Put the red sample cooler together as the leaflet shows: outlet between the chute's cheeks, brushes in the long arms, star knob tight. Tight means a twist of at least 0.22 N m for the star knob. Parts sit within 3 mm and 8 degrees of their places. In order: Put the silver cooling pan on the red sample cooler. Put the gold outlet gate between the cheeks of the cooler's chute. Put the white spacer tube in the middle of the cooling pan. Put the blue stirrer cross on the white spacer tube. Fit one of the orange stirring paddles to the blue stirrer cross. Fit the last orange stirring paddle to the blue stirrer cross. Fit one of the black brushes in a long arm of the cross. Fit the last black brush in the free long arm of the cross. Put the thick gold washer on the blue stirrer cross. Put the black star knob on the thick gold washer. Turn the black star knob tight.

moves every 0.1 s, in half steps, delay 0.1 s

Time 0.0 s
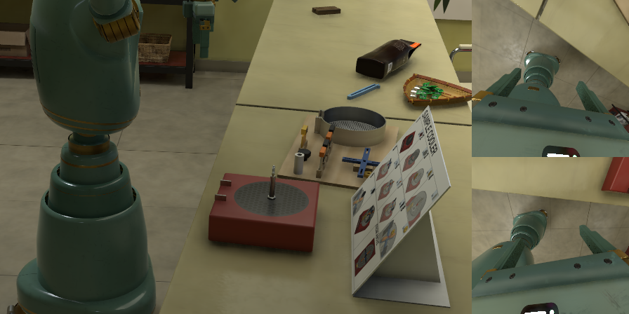C525 R488654734501600500519500402110e429580695 L490657808501600500520500402110e474596878

hold
B501498498
B503492493
R500500498 L500500498 B506483487
B508475481
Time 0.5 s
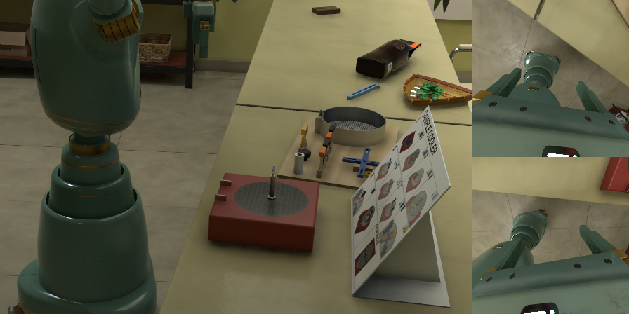C525 R488653731501600500518500402110e429580694 L491657805501600500518500402110e475596876

B511467475
B513460469
B515454463
B517448459
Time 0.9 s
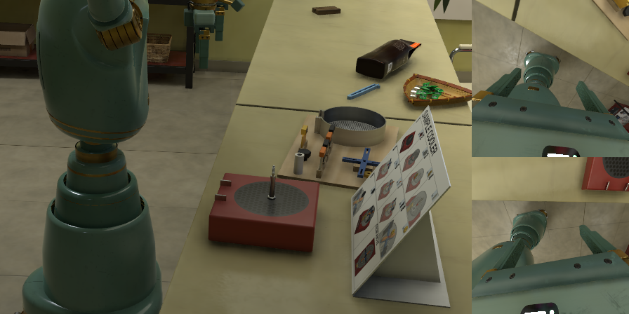C525 R490654709501600500509500400110e427580679 L499657782500600500510500400110e488596857

B518443456
B519439453
B519436450
B520435449
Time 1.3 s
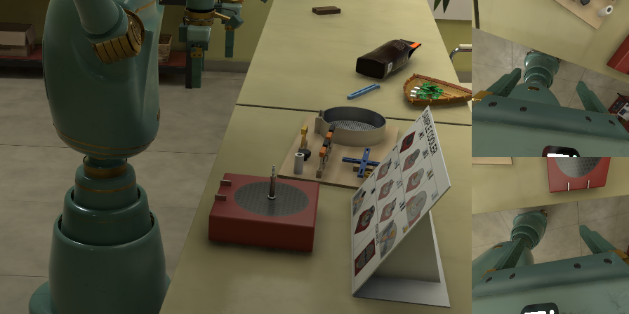C525 R489654678501600500497500400110e423580654 L507657750500600500498500400110e507596822

B520435449
B520435450
B520437451
B519440453
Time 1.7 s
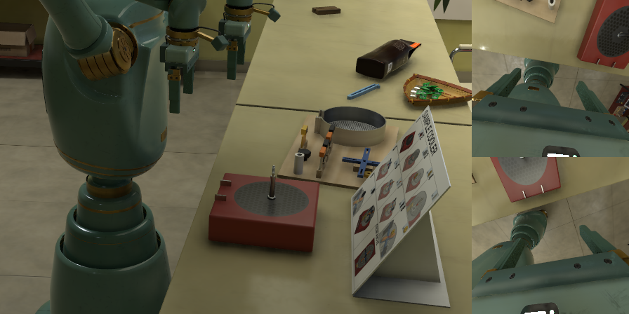C525 R481654634501600500480500402110e412580625 L511657702500600500480500402110e522596778

B517444457
B516449461
B515456465
B512462470
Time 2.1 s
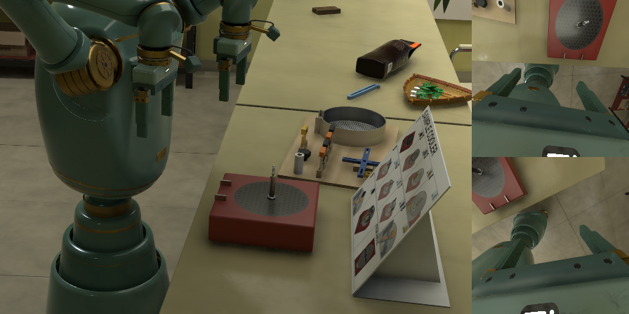C525 R471654606501600500469500405110e400580602 L509657670500600500469500405110e529596739

B510469476
B508477482
B505486488
B502494495
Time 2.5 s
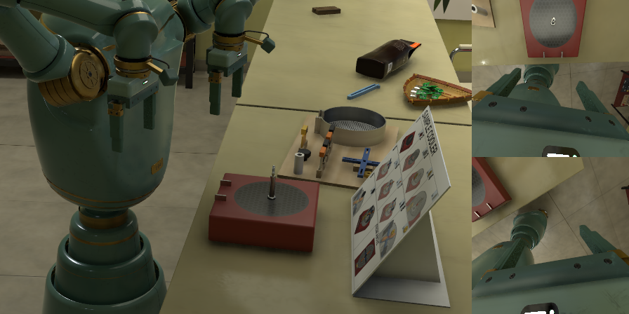C525 R462654587501600500461500408110e392580590 L505657648501600500461500408110e531596717

hold
hold
hold
hold
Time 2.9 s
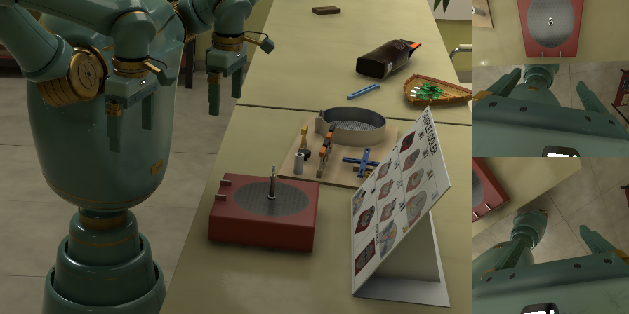C525 R462654587501600500461500408110e391580589 L505657647501600500461500408110e531596714

L514496518500502500497
L531492539500504500490
L548500557500506500500
L560510571500508500494
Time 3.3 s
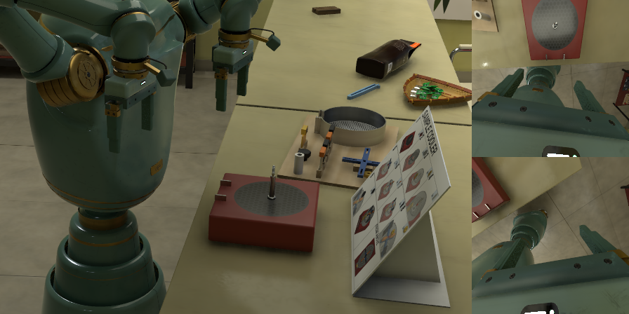C525 R462654587501600500461500408110e391580589 L508656651501600500460500409100e533596719

L566516578500510500500
L565520580502512500493
L565522580502512500500
L563524582502512500493e518546587
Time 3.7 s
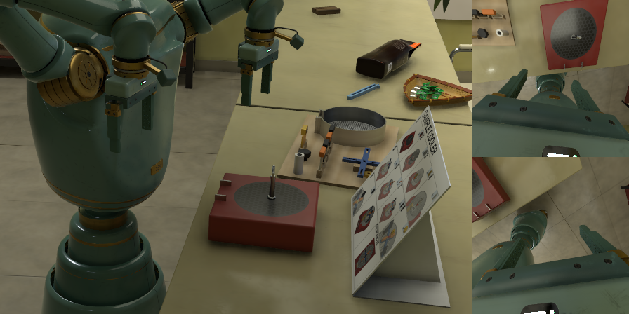C525 R462654587501600500461500408110e391580589 L524660670500600499452499412087e540602738

L561526583502514498500
L561528583500516498494
L559530583500516500500
L557530583502516500493
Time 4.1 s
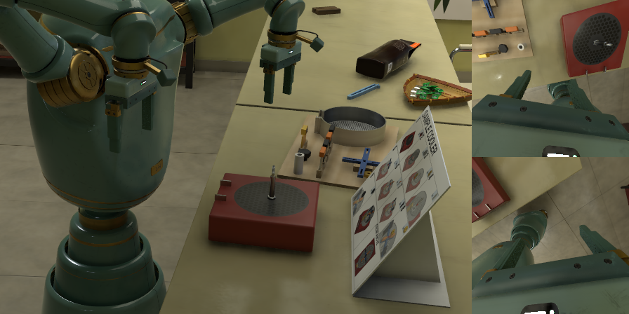C525 R462654587501600500461500408110e391580589 L538666688500600499442499418074e543612758

L555532585502516498500
L555534585502516498494
L554536587502516498500
L552536586500516500493
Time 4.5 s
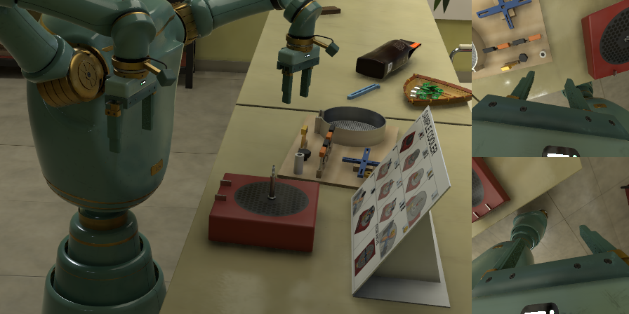C525 R462654587501600500461500408110e391580589 L548673704500600499434499425061e539623776

L550538586500516500500
L548540588502516498494
L546542587502516498500
L544544587500516498493
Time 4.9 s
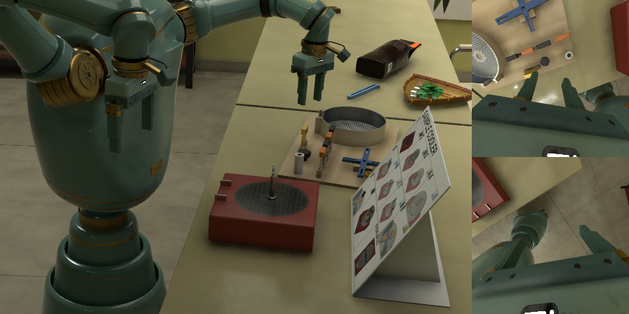C525 R462654587501600500461500408110e391580589 L561682726500600499424499435048e531632790

L544544587500514498500
L542544589502512500493
L540546587502512500500
L538546584500512498494
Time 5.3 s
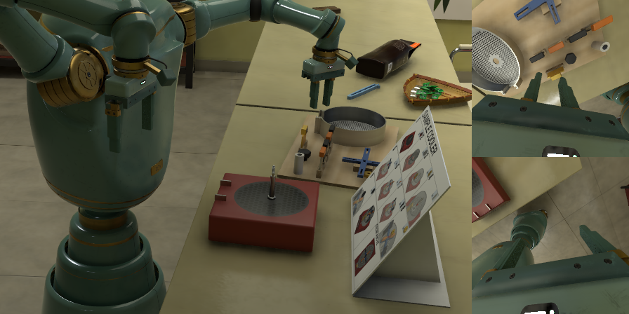C525 R462654587501600500461500408110e391580589 L570692745499600499418499443034e523637799

L537546582500510498500
L534546576500508498500
L525540554500506498500
L516530533
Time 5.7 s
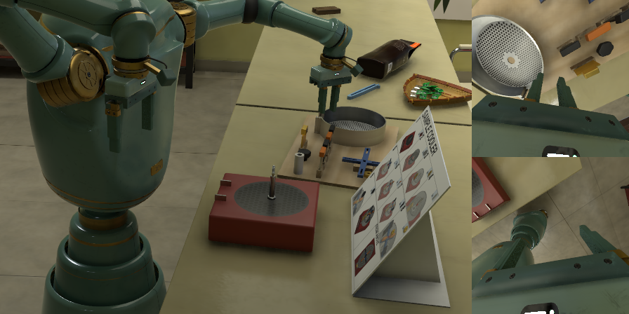C525 R462654587501600500461500408110e391580589 L578703762500600499414499450028e519640802

L508516515
L501504504500500500503
hold
hold
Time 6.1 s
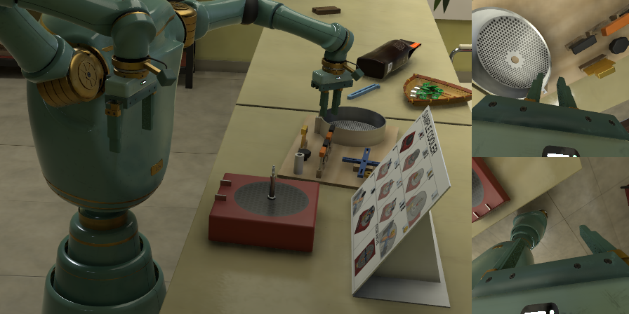C525 R462654587501600500461500408110e391580589 L579706765500600499413499450031e518641803

L500500498500500498495
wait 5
L500498500
hold
hold
hold
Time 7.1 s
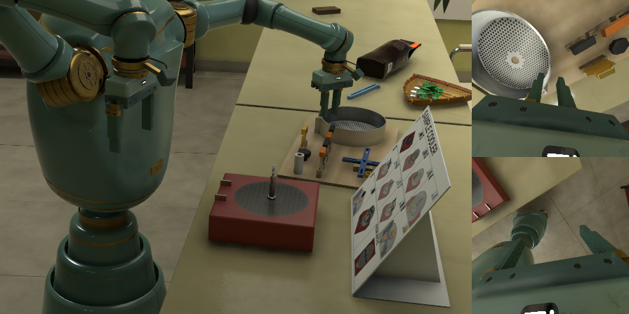C525 R462654587501600500461500408110e391580589 L579706765501600499413500450026e518641803

L496520501
L495542505
L497552506
L500550502500498500500
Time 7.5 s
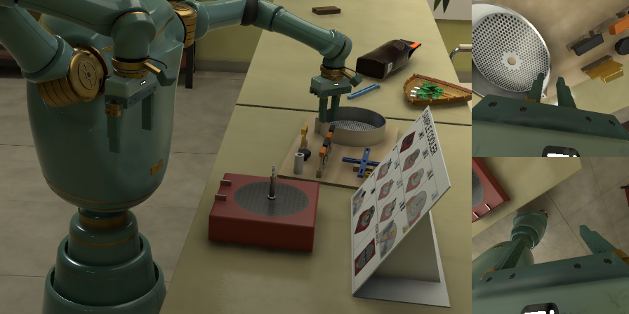C525 R462654587501600500461500408110e391580589 L579712766500600499413500450026e518642803

L498542500
L498534500500500500500
L498520502
hold
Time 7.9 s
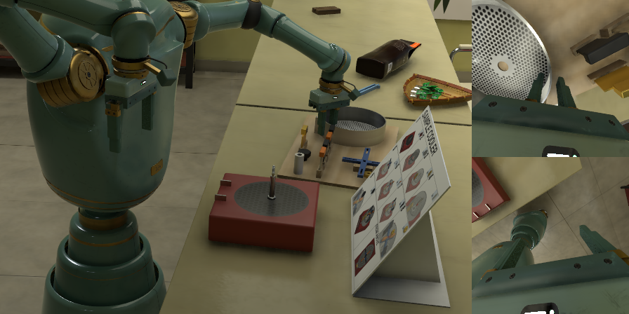C525 R462654587501600500461500408110e391580589 L579721766500600499414500450026e520644801

L500498500
hold
L500498500500500500474
hold
hold
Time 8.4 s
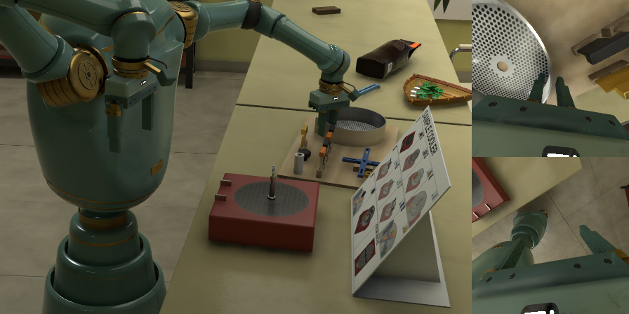C525 R462654587501600500461500408110e391580589 L579721766500600499413500450008e520644801

hold
L500492500
L500480500
L500464500
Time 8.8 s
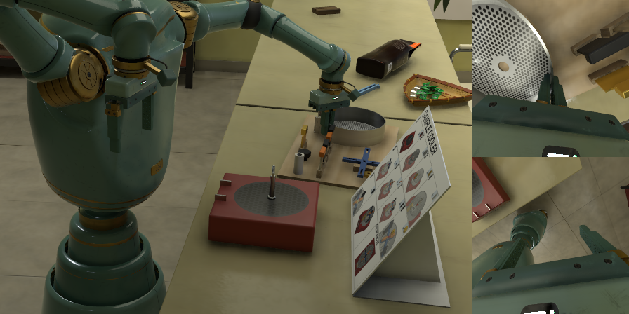C525 R462654587500600500461500408110e391580589 L579720766499600499413499450004e520644801

L500450500
L500444500
L500448500
L500458500
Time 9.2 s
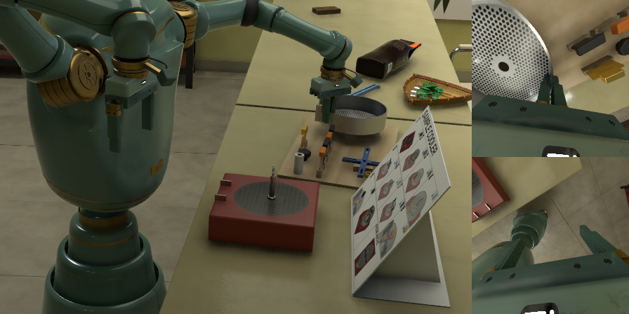C525 R462654587501600500461500408110e391580589 L578710766499600499414499450004e518642803

L500468500
L500480500
hold
hold
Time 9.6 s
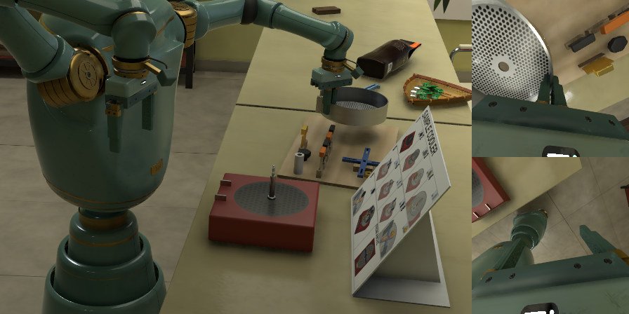C525 R462654587500600500461500408110e391580589 L578705766499600499414499450004e518641803

hold
L495482491503500496500
L489466478
L480460457
L471464435
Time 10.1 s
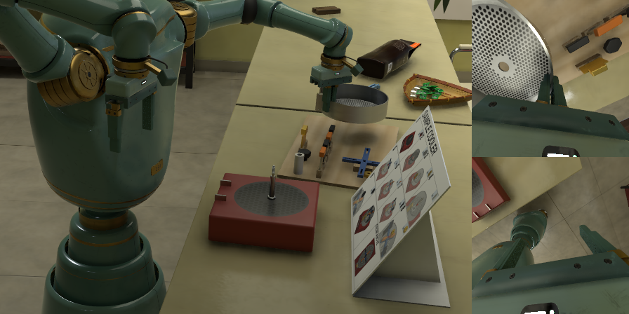C525 R462654587500600500461500408110e391580589 L578701763500600500414500450004e518641803

L461468420500500500500e518488486
L455470409500498500500e527486478
L453474406e532490472
L453478404e537492467
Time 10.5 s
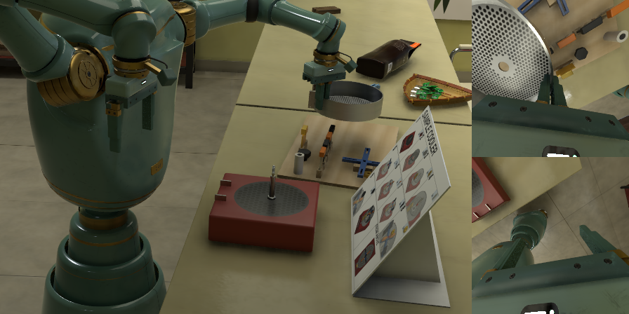C525 R462654587500600500461500408110e391580589 L570695747500600500414500448004e521638800

L453478402500500498500e542488458
L453478402500498500500e545486452
L455480403500498500500e549484442
L455484403500498498500e547482438
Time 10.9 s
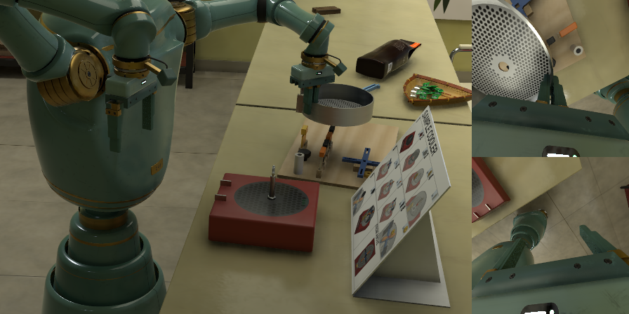C525 R462654587500600500461500408110e391579589 L559690726500600500415500447004e530636791

L454484400
L453482402500498500500
L453482402
L455482403498498498500
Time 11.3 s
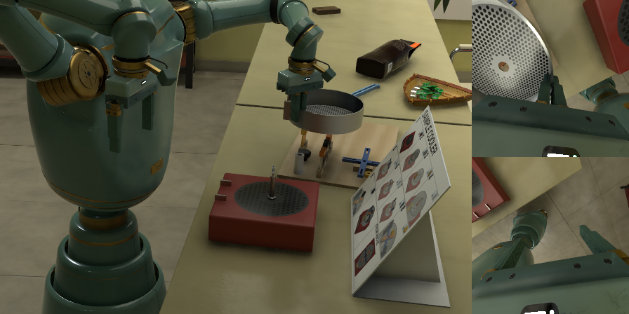C525 R462654587500600500461500408110e391579589 L549687704500600500416500445004e541632775

L455484403
L453484402500498498500
L453484402500498498500
L453486402
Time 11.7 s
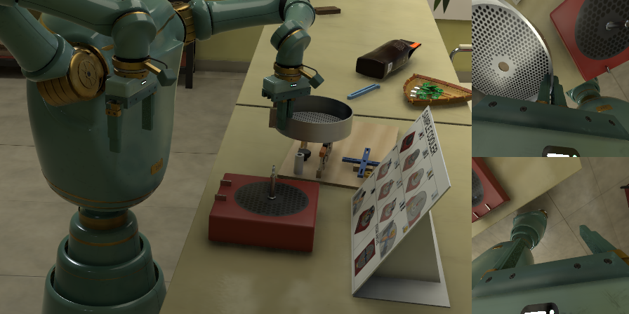C525 R462654587500600500461500408110e391579589 L539684682500600500417500444004e547626754

L453486404500498498500
L455486405
L455488403498498498500
L458490401498498498500e478498400
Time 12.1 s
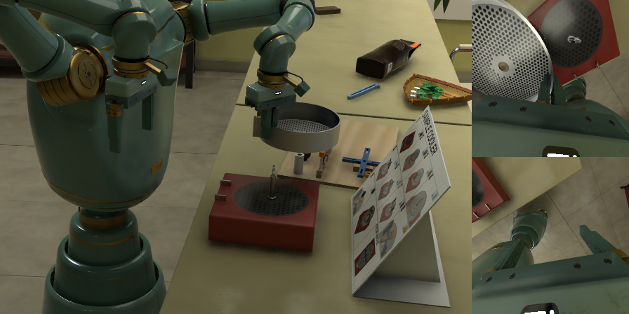C525 R462654587500600500461500408110e391579589 L530682664500600501418501442004e547621730

L457490403e472504401
L459494407500498500500e464496410
L463496420e463496422
L469498435
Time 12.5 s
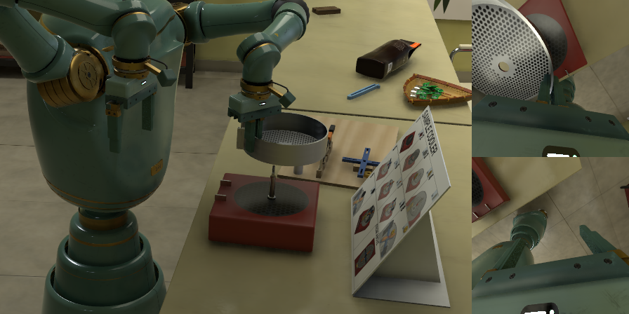C525 R462654587500600500461500408110e391580589 L520680639500600500419500441004e541621708

L478504454
L488508472
L496506487
hold
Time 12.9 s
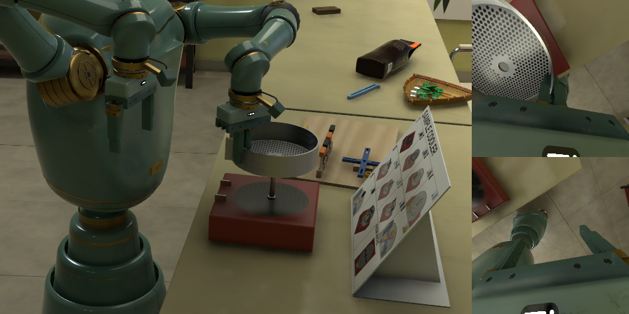C525 R462654587500600500461500408110e391580589 L514682628500600500419500441004e535622698

L500496502
hold
hold
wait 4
L501510504501498496500
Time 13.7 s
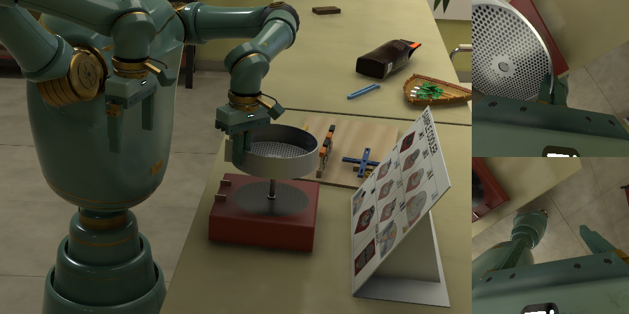C525 R462654587501600500461500408110e391580589 L514682628500600500419500441004e535623697

L501524506
L501538504
L500548502502500498500
L498552502
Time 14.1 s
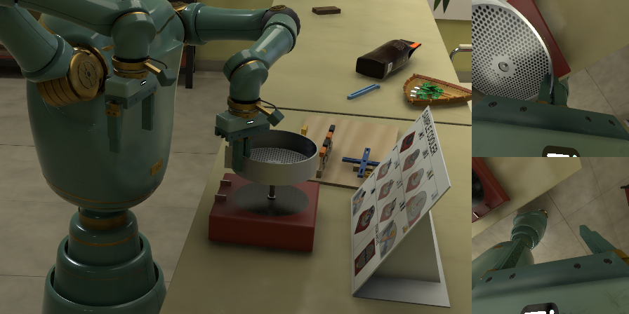C525 R462654587501600500461500408110e391580589 L514687629501600499420500440004e536626698

L500552502
L500544502
L500530502
L500514502
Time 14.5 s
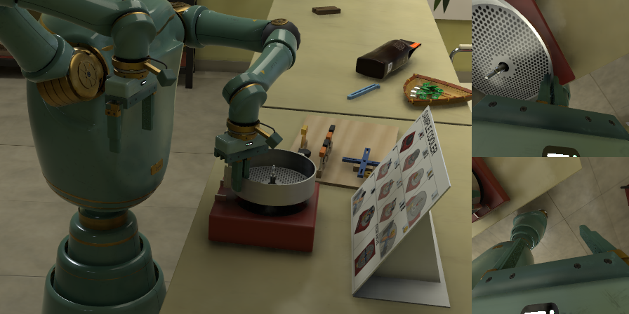C525 R462654587501600500461500408110e391580589 L514699629500600500420500441004e536633697

hold
hold
L500502500
L498510500
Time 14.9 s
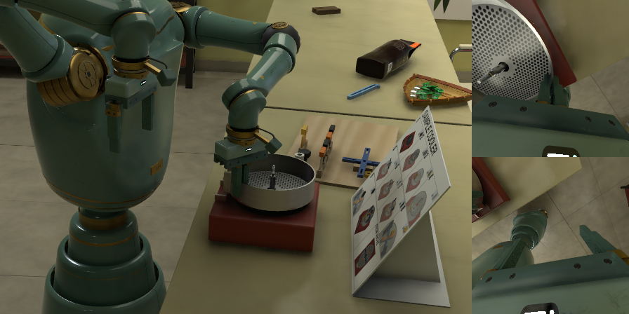C525 R462654587501600500461500408110e391580589 L514701629501600500420500440004e536634697

L498512500
L500510500
L500510502
L500510502
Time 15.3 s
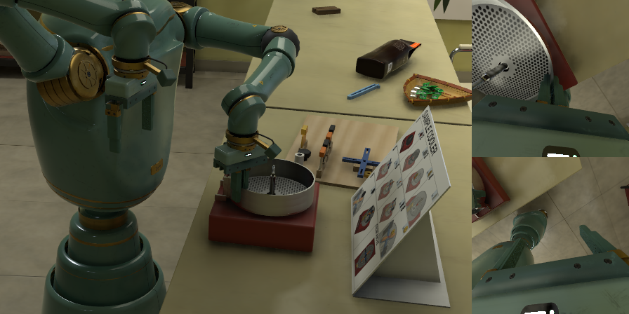C525 R462654587501600500461500408110e391580589 L514705629501600500420500440004e536636696

L500506502
hold
hold
L500500502500500500518
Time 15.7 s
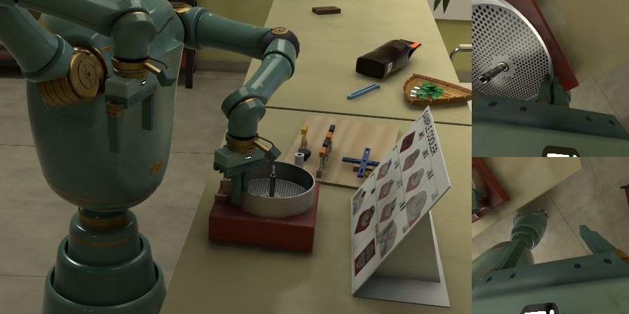C525 R462654587501600500461500408110e391580589 L514706629501600500420500440004e536637696

hold
hold
hold
L500488500
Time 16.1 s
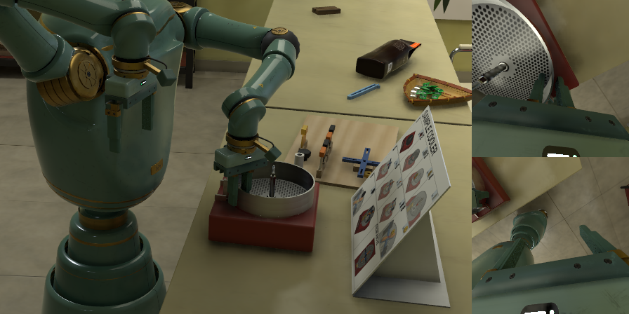C525 R462654587501600500461500408110e391580589 L514706629500600500420500440022e536638696

L500466502
L499440504500502500500
L501416506500506500500
L509416523500510500504
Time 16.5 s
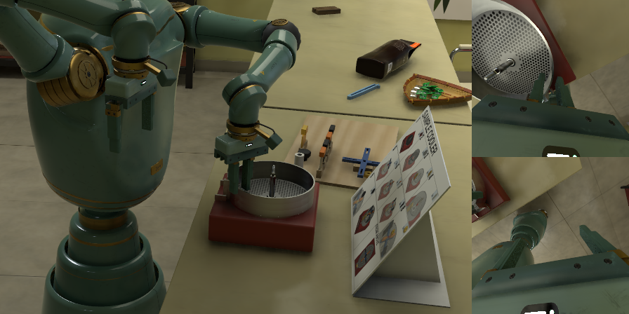C525 R462654587501600500461500408110e391580589 L514696629501600499419500442022e536633697

L521434551500514500500
L529460577502516500500
L535486592502516500500e538502584
L537502596502518500500
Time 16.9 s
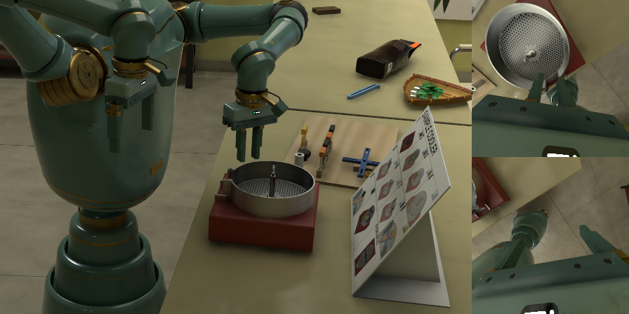C525 R462654587501600500461500408110e391580589 L519684642501600499413500451026e541623708

L536508598502520502500
L536510598502522500500
L537512596502524500500
L539510596502524500500
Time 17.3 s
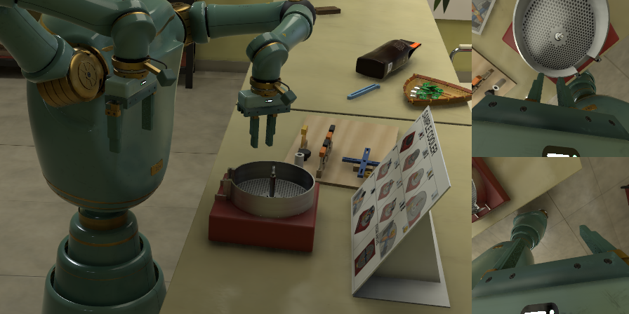C525 R462654587501600500461500408110e391580589 L528686663501600499406500465026e548627730

L538510598502522500500
L536510598502524500500
L536512598502524500500e485532605
L538514598502524500504
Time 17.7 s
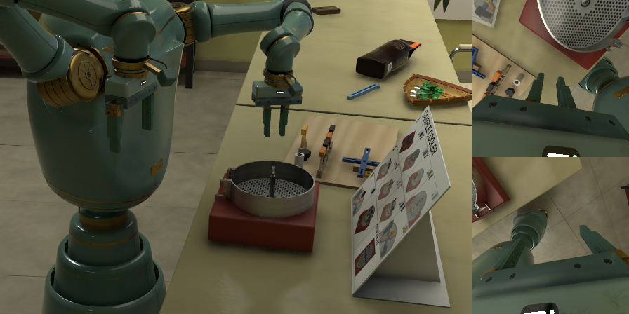C525 R462654587501600500461500408110e391580589 L536688684500600499402500482026e548631753

L536516598502524500500
L537516596502522500500
L537514596502522500500
L537516596502522500500
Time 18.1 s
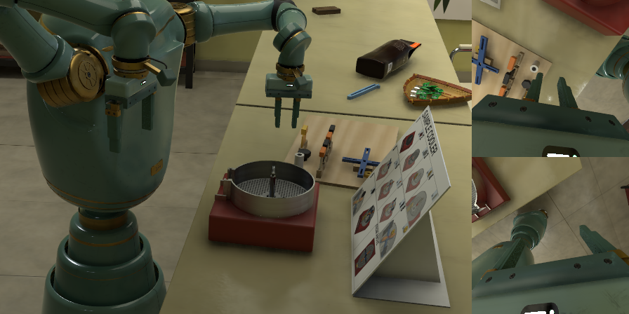C525 R462654587501600500461500408110e391580589 L545691705500600499400500500030e541638775

L537516596502520498500
L539516596502520498503
L539516596502518500500
L535516592502514500500
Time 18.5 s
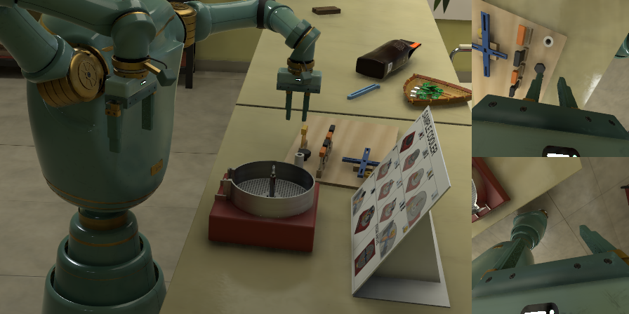C525 R462654587501600500461500408110e391580589 L552694724500600499401500514030e529641793

L532518587500512498497
L526522570500510498500
L516524547502508500500
L509518523
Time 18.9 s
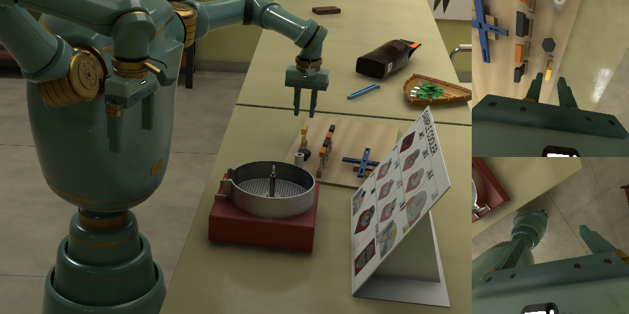C525 R462654587501600500461500408110e391580589 L560699744500600499403500525030e519641802

hold
hold
hold
hold
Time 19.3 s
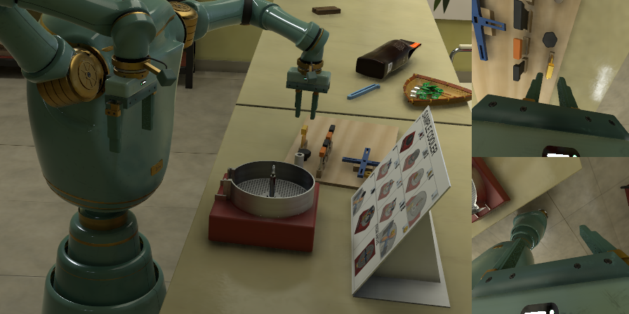C525 R462654587501600500461500408110e391580589 L560701745500600500403500526030e518642803

hold
L500500498
hold
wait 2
L500512500
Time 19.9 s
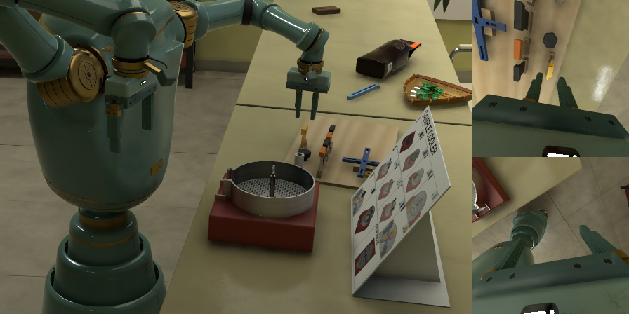C525 R462654587501600500461500408110e391580589 L560701745500600500403500526030e518642803

L502528498
L502536498
L500536498
L498530498
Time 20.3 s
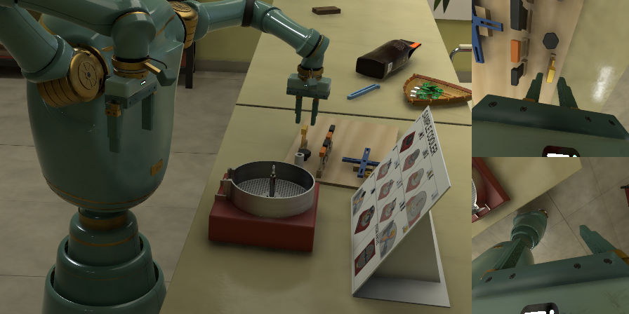C525 R462654587501600500461500408110e391580589 L561706745500600500403500526030e519643802

L500522500
L500512500
hold
hold
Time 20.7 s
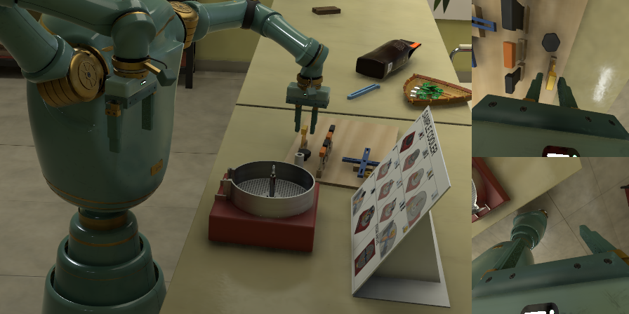C525 R462654587501600500461500408110e391580589 L561711745500600500403500526030e519644802

L498500502498500500470
hold
L500498500
hold
